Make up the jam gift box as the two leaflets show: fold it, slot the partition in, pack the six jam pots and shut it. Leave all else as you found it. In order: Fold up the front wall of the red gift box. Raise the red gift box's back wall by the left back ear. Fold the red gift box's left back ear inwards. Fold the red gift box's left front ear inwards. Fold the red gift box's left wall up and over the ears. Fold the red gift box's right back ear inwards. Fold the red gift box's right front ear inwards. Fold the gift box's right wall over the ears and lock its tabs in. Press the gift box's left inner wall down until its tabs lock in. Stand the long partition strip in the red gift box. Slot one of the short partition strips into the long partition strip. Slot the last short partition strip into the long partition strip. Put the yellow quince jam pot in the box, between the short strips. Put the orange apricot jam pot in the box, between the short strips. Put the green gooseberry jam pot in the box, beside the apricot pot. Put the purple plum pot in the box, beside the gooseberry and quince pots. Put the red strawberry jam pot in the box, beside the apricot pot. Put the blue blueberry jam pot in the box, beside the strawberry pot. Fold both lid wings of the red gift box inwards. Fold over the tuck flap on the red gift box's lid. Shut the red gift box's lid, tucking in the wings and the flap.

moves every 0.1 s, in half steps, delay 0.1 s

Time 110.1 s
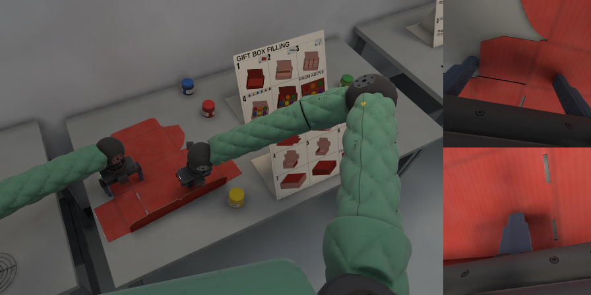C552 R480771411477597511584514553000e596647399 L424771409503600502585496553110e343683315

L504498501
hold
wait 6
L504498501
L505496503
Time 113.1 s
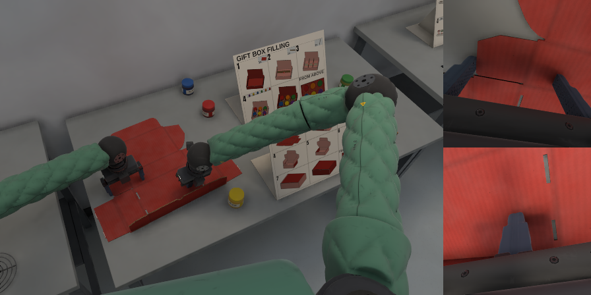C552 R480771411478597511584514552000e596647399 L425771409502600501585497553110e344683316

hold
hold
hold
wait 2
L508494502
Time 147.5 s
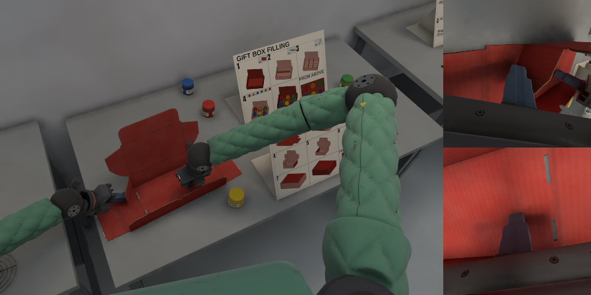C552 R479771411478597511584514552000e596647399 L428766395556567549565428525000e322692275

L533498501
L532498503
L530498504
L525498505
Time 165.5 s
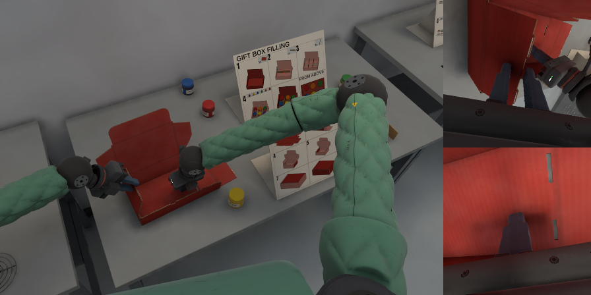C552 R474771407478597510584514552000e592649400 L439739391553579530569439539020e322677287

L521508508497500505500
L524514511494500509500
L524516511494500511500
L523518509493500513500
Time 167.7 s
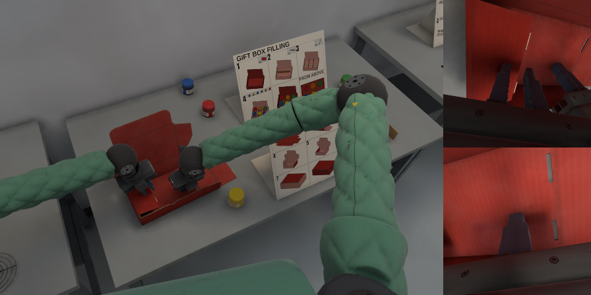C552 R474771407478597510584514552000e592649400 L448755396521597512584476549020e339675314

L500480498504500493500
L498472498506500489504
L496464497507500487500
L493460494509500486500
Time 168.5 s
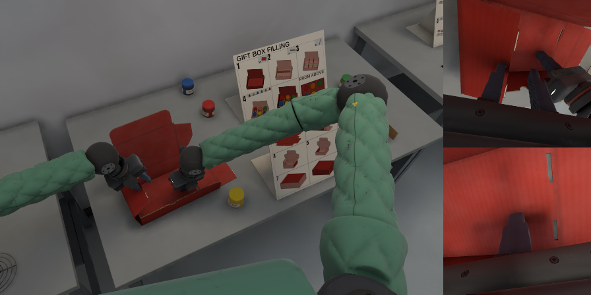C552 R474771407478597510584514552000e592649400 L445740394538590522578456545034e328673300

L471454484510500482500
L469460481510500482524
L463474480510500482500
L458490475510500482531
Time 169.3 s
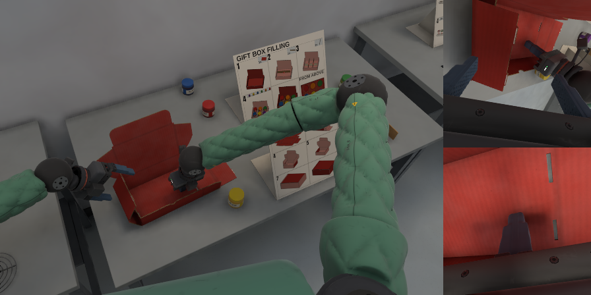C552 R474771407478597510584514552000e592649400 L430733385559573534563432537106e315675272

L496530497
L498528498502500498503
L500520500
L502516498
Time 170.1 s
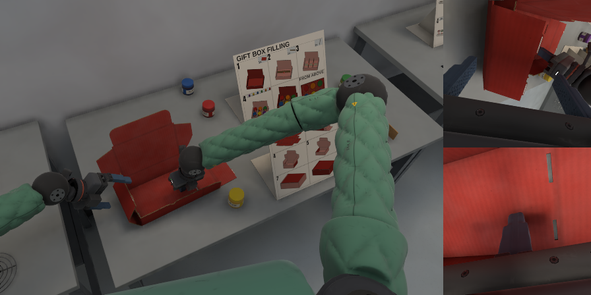C552 R474771407478597510584513552000e591649400 L429741385561571535562430535109e316679270

L506516501
L509524504
L513526507
L517526508500500500500e513514523
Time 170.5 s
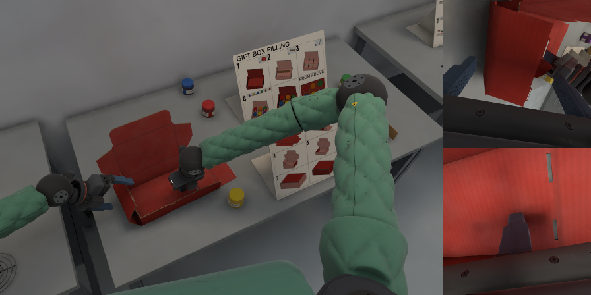C552 R474771407478597510584513552000e591649400 L430746386561571535562430535109e317682272

L521522508
L526512512
L526506514500500500496
L522500513
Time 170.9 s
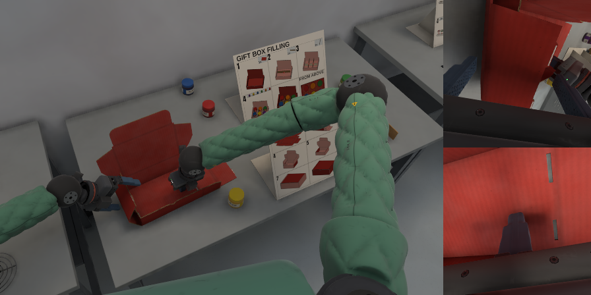C552 R474771407478597510584514552000e591649400 L435749388561571535561429535109e320684276

L520498510500500500488
L519498508
L515500505500500500492
L511502504
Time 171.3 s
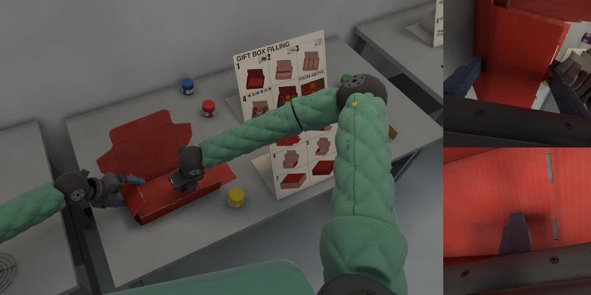C552 R474771407478597510584514552000e591649400 L438750390561571535562430536090e322686280

L509502504500500500492
L506504501
L500506498500500500482
L497510495497500505500
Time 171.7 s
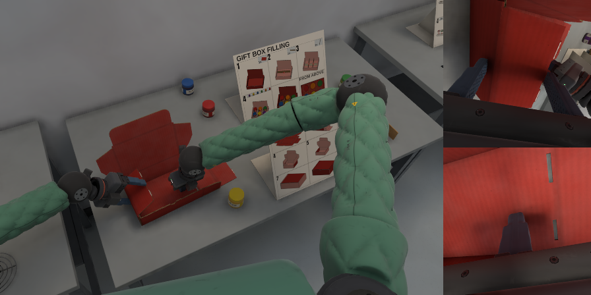C552 R474771407478597510584514552000e591649400 L439751391561572534562430536065e322687280

L497508495496500511497
L500512498490500518500e509486537
L504510501487500522500
L505506503484500525500
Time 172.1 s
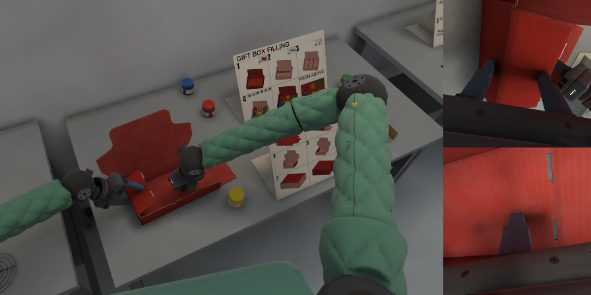C552 R474771407478597510584514552000e592649400 L439754390552580530569440540063e324684286

L504506501484500527496
L502508498484500529500
L502506500484500529500
L502508500484500527500
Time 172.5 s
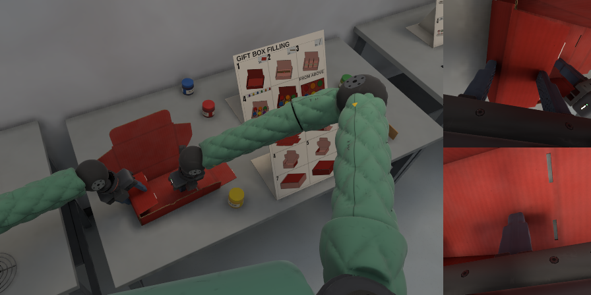C552 R474771407478597510584514552000e592649400 L439755391534592519580461546059e329680298

L500508498486500526496e531480556
L501510496487502522500
L500510498488502520497
L498512498490500516500
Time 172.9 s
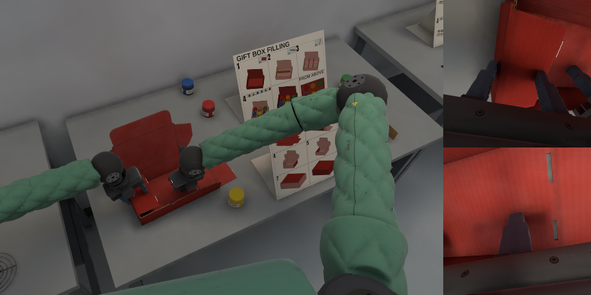C552 R474771407478597510584514552000e592649400 L439757390518598510585479549052e334676307

L498512498493500513496
L497514495494500511500
L499516496494500509494
L496516497494500509500
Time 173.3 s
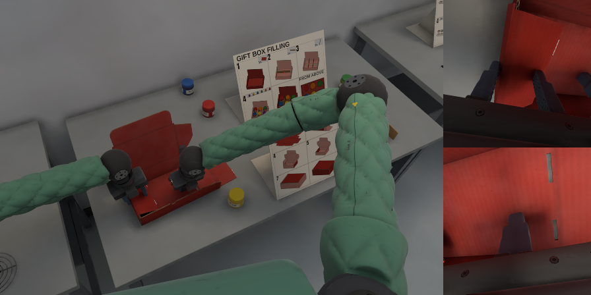C552 R474771407478597510584514552000e592649400 L439760390509599505586489550045e337675312

L498516498494500507500
hold
hold
L498502498
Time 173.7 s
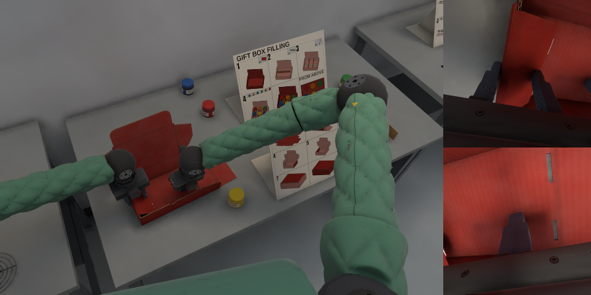C552 R474771407478597510584514552000e592649400 L438761390506600503586493550044e339675313

hold
hold
hold
L496504497500500502495
L493508494499500506490
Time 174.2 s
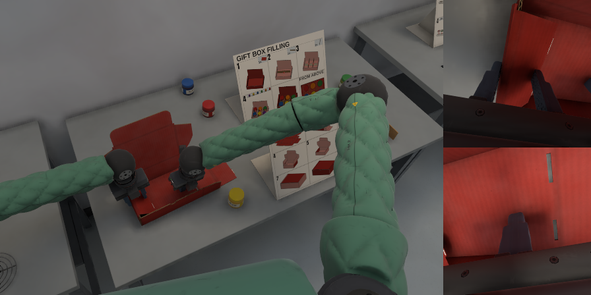C552 R474771407478597510584514552000e592649400 L438762390506600503586493550044e339675313

L493510494
L493508494498500502489
L493510494498500502500
L495508497497502504492
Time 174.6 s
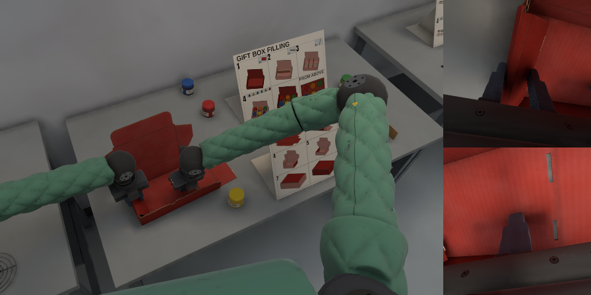C552 R474771407478597510584514552000e592649400 L437763389503600501586496550029e339676313

L495508497497502504494e506498509
L496506497500500502495
L496504497
L495504495500500502490
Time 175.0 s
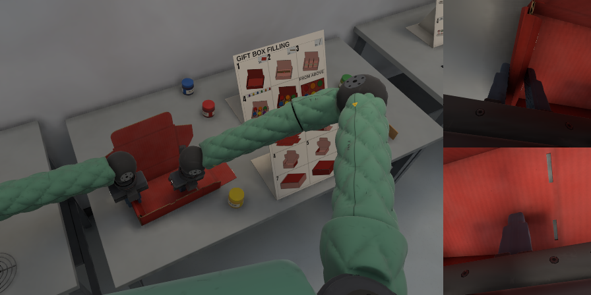C552 R474771407478597510584514552000e592649400 L436765389501600500587499550022e339675314

L495502495
L495502495498500500493
hold
L495504495500500502492
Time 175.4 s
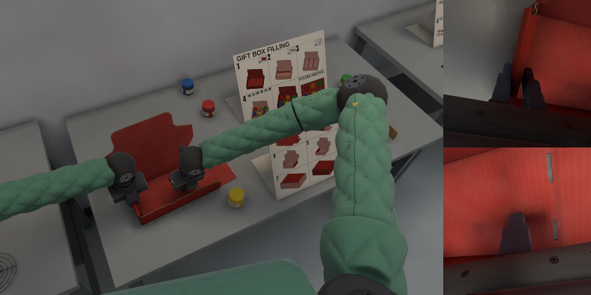C552 R474771407478597510584514552000e592649400 L435765388501600500587499550015e339675314

L495506495
L497510495500502502494
L499510496498502502495
L499512496498500500495
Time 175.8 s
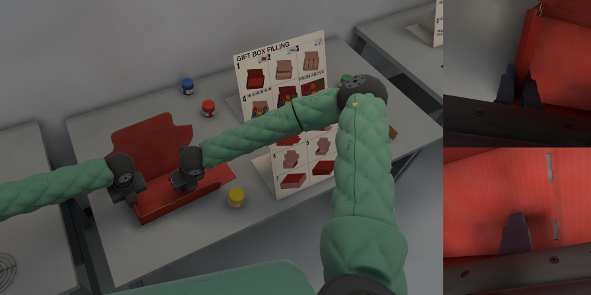C552 R474771407478597510584514552000e592649400 L434765388500600500587500550009e339675314

hold
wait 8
L499510496
L499506496
L499504496
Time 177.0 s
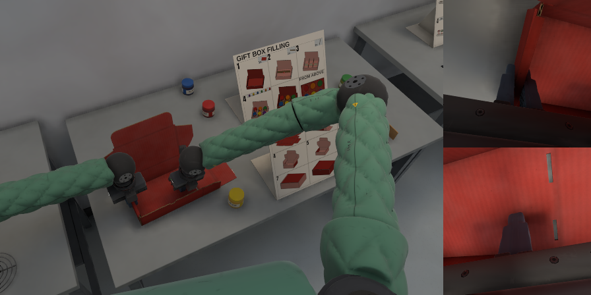C552 R474771407478597510584514552000e592649400 L434765388500600500587500550009e339675314

L498500498500500500528
hold
hold
hold
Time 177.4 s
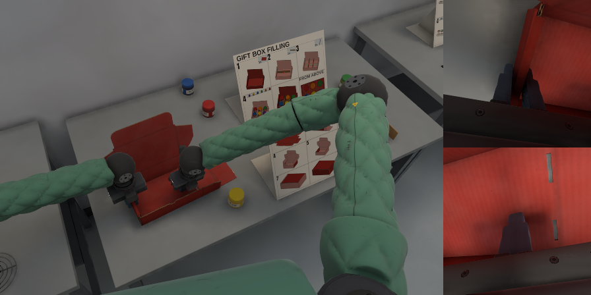C552 R474771407478597510584514552000e592649400 L434765388500600500587500550035e339675314

L500498498
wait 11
L498498498
L496498497
hold
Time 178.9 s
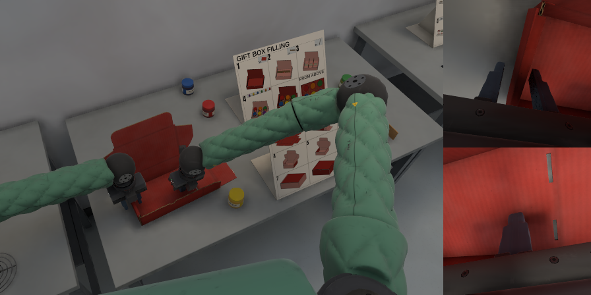C552 R474771407478597510584514552000e592649400 L434765388500600500587500550037e338675313

hold
hold
L502502500500500500485
L504504503500500500474
hold
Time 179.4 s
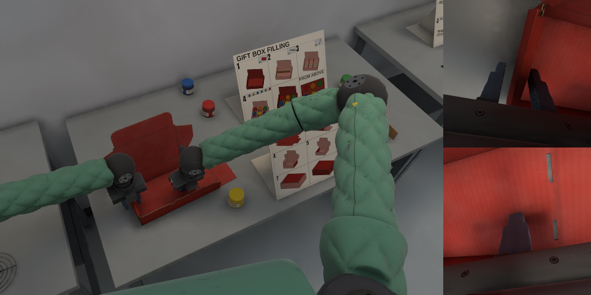C552 R474771407478597510584514552000e592649400 L434766388500600500587500550012e339675314

hold
hold
L498500498500500500494
L498500498500500500494
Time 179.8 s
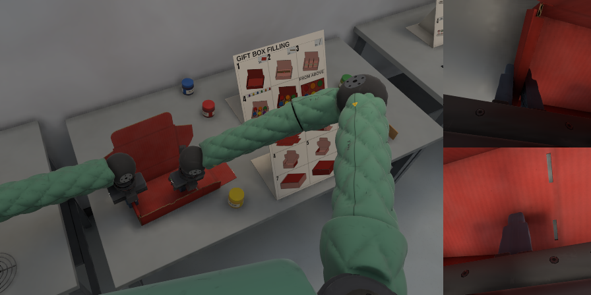C552 R474771407478597510584514552000e592649400 L434766388500600500587500550009e339675314

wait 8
R500502498
R501502496
R501494496
R501482494
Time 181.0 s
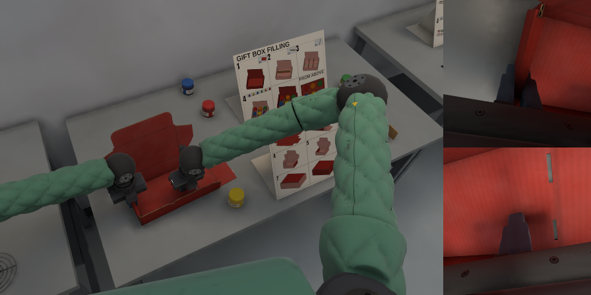C552 R474771407478597510584514552000e592649400 L434766388500600500587500550009e339675314

R501472496
R501470496
R501482496
hold
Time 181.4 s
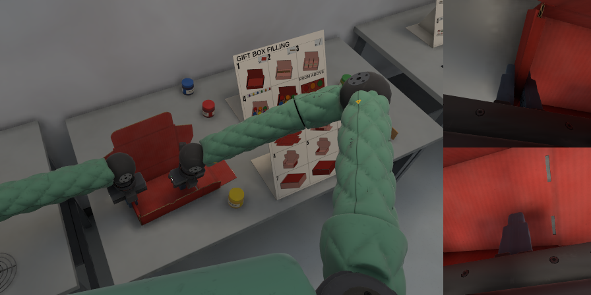C552 R474766407478597510584514552000e594646400 L434766388500600500587500550009e339675314

hold
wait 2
R500500498
hold
hold
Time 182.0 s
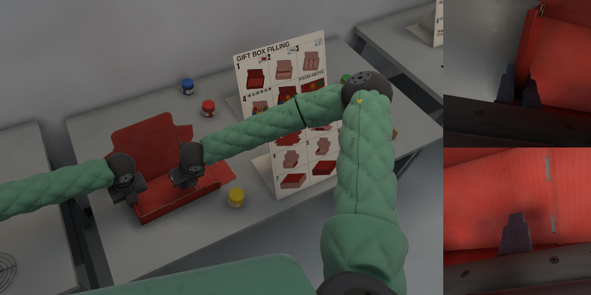C552 R474766407478597510584514552000e594646400 L434766388500600500587500550009e339675314

hold
L496498497500502500500
L491498496
L485498495500504500500
L479498493500506500500
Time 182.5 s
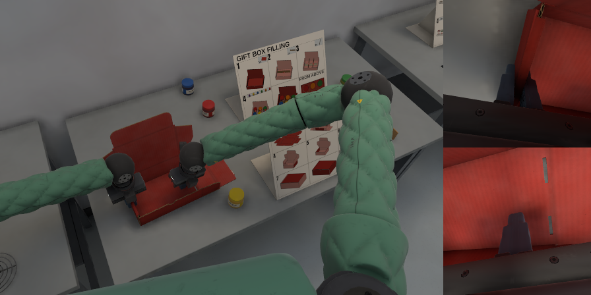C552 R474766407478597510584514552000e594646400 L433766388500600500587500548009e338675312

L473498494500506500500
L469498493500506500500
L465498493500508500500
L461498492500510500500
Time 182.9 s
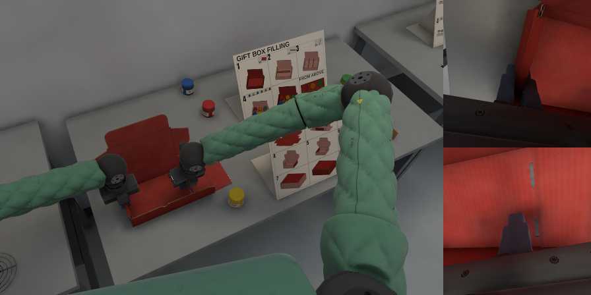C552 R474766407478597510584514552000e594646400 L426766387500600500590500544009e334674309

L457498489500510500500e485490483
L459498489500510500500
L461498490500510500500
L461500490500510500500
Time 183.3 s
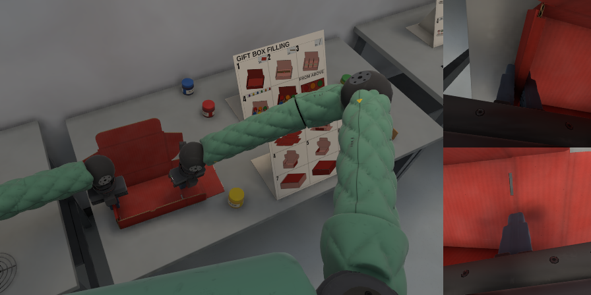C552 R474766407478597510584514552000e594646400 L418766385500600500593500536009e330671303

L465500493500508500500
L469500493500506500500
L477500495500506500500
L478498495500506500500
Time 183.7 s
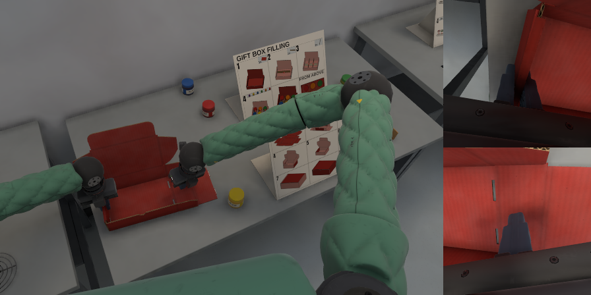C552 R474766407478597510584514552000e594646400 L411766384500600500595500531009e327670299

L482498496
L489498496500502500500
hold
hold
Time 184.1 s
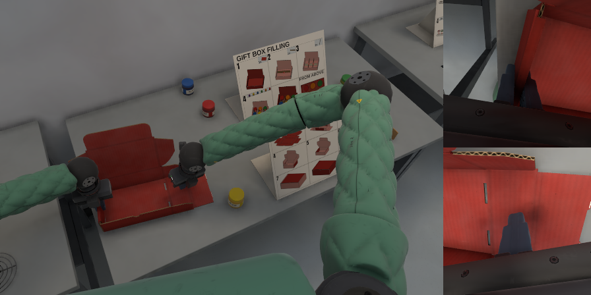C552 R474766407478597510584514552000e594646400 L408766384500600500596500529009e325670297

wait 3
L500502498
L500506498
L500508498
hold
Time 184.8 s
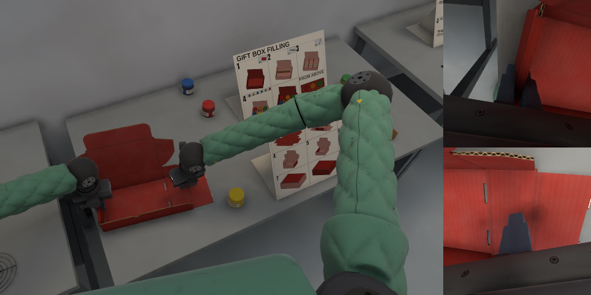C552 R474766407478597510584514552000e594646400 L408766384500600500596500529009e325670297

hold
hold
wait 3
R502496500502502502500
R505496503503502507500
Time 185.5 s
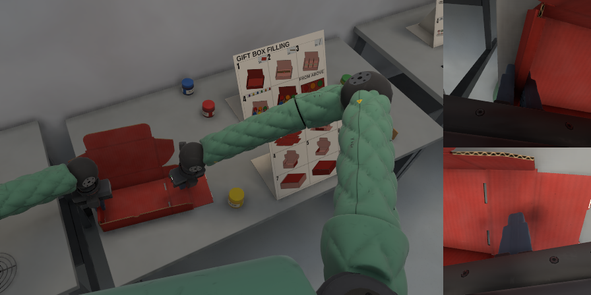C552 R474766407477597511584514552000e594646399 L408766384500600500596500529009e326670297

R509496506504504509500
R512496509505504513500
R514496513506506518500
R515494517508508520500
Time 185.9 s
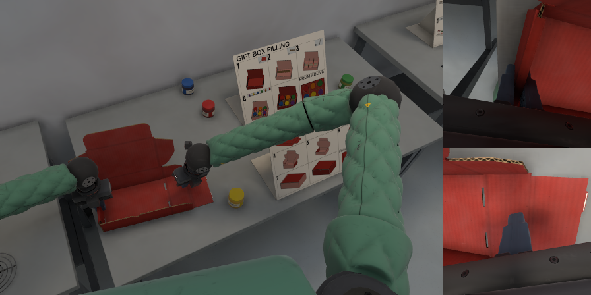C552 R477766409468594515584521550000e602649396 L408766384500600500596500529009e326670297

R515490524508508522500
R517490528509510526500
R514488532510510529500
R512490529511508527500
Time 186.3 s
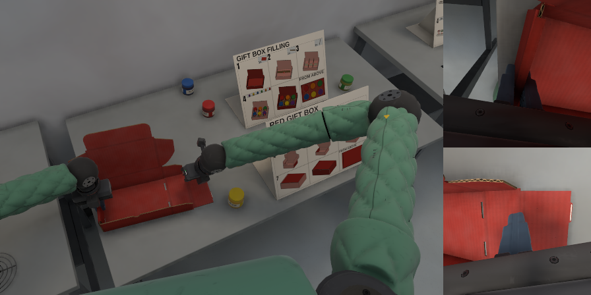C552 R480764415453585523583533546000e615655390 L408766384500600500596500529009e326670297

R509488537507506516500
R503490544503502507500e491492506
R490488547
R482490545
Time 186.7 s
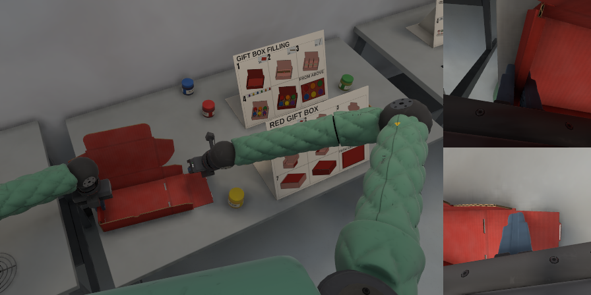C552 R480762425447581527581538545000e617655389 L408766384500600500596500529009e326670297

R472494537 L500510498
R463498529 L500508498
R458498516
R460498504e452504523
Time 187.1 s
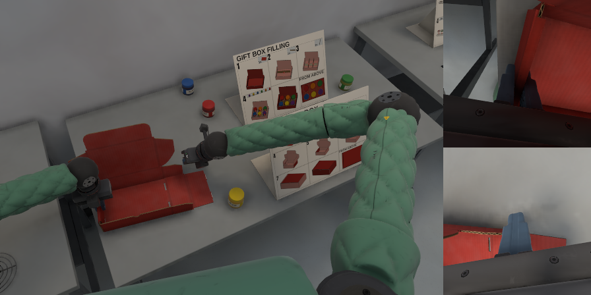C552 R473762432447581527581538545000e610655393 L408766384500600500596500529009e326670297

R467498493
R476496489
R482494488
R488498489 L502506498
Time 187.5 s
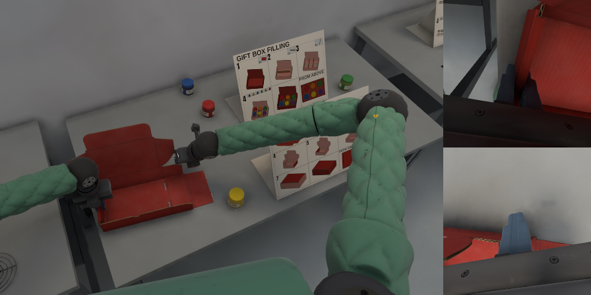C552 R467762430447581527581538545000e605656395 L408766384500600500596500529009e325670297

R496498489
R503498486 L500508498
R510500484
R512502480
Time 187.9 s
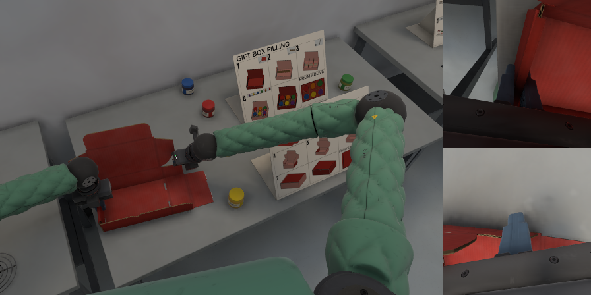C552 R468762428447581527581538545000e606657394 L408766384500600500596500529009e325670297

R511504476
R510502471
R511502470498502498500
R507504465495502497500e491496504
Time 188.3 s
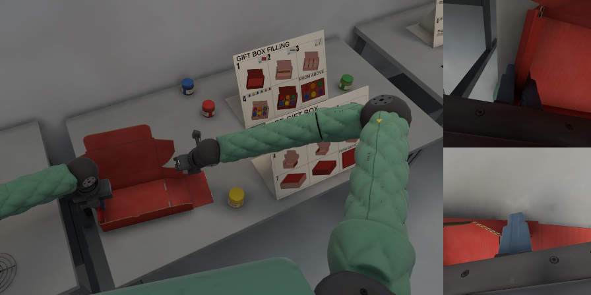C552 R470763423448581527582538544000e609659392 L408766384500600500596500529009e325671297

R502504462491500496500
R498504463491500496500
R491504463491500494500
R487502465489500494500
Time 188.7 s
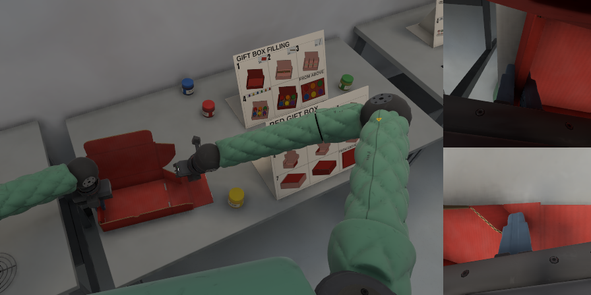C552 R470764415451584522583538541000e607657393 L408766384500600500596500529009e325670297

R482500468489500496500
R480500471491500496500
R477500475491500494500
R476498479491500494500
